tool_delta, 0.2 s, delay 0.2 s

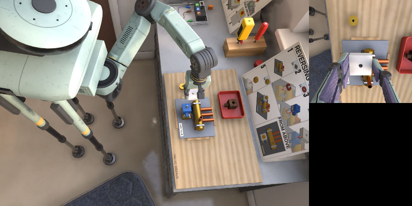R 163 916 446, 0 100 0, 100 0 8, 43. Base. Camera 1053, 0 92 40, 100 0 0

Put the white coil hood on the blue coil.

R471485506500500500494 B500500500
